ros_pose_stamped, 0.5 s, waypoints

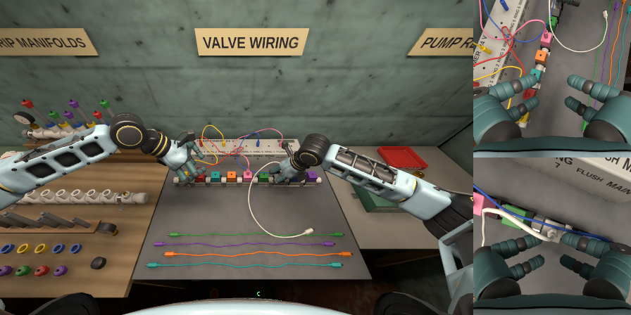R 486 -183 75, 28 10 -96, 35 -94 0, 23, tips 19 -19 109, 19 20 110, -19 19 109, -19 -19 109. L 439 112 189, 15 -57 -81, -97 -26 0, 37, tips 19 27 111, 19 -27 111, -19 -27 111, -19 27 111. Base. Head 0 49. Camera 132 0 590, 66 0 -75, 0 -100 0
right_pose: {position: {x: 0.4860, y: -0.1830, z: 0.0748}, orientation: {x: -0.973, y: -0.178, z: -0.147, w: 0.024}}
right_gripper: {position: 0.0226}
right_thumb: {thumb_x: 0.0186, thumb_y: -0.0191, thumb_z: 0.1093}
right_index: {index_x: 0.0186, index_y: 0.0197, index_z: 0.1095}
right_middle: {middle_x: -0.0186, middle_y: 0.0187, middle_z: 0.1091}
right_ring: {ring_x: -0.0186, ring_y: -0.0190, ring_z: 0.1089}
left_pose: {position: {x: 0.4389, y: 0.1116, z: 0.1889}, orientation: {x: 0.755, y: -0.579, z: 0.244, w: 0.189}}
left_gripper: {position: 0.0371}
left_thumb: {thumb_x: 0.0186, thumb_y: 0.0266, thumb_z: 0.1109}
left_index: {index_x: 0.0186, index_y: -0.0267, index_z: 0.1114}
left_middle: {middle_x: -0.0186, middle_y: -0.0266, middle_z: 0.1112}
left_ring: {ring_x: -0.0186, ring_y: 0.0265, ring_z: 0.1115}
base: {forward: 0.0000, left: 0.0000, turn_left: 0.000}
head: {pan: -0.001, tilt: 0.850}

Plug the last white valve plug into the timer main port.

right_pose: {position: {x: 0.4381, y: -0.2042, z: 0.2096}, orientation: {x: -0.953, y: -0.251, z: -0.165, w: 0.048}}
right_gripper: {position: 0.0224}
right_thumb: {thumb_x: 0.0186, thumb_y: -0.0196, thumb_z: 0.1092}
right_index: {index_x: 0.0186, index_y: 0.0195, index_z: 0.1096}
right_middle: {middle_x: -0.0186, middle_y: 0.0190, middle_z: 0.1092}
right_ring: {ring_x: -0.0186, ring_y: -0.0192, ring_z: 0.1091}
left_pose: {position: {x: 0.4388, y: 0.1117, z: 0.1888}, orientation: {x: 0.755, y: -0.579, z: 0.244, w: 0.189}}
left_gripper: {position: 0.0369}
left_thumb: {thumb_x: 0.0186, thumb_y: 0.0266, thumb_z: 0.1110}
left_index: {index_x: 0.0186, index_y: -0.0265, index_z: 0.1116}
left_middle: {middle_x: -0.0186, middle_y: -0.0270, middle_z: 0.1113}
left_ring: {ring_x: -0.0186, ring_y: 0.0268, ring_z: 0.1116}
base: {forward: -0.0001, left: 0.0000, turn_left: 0.000}
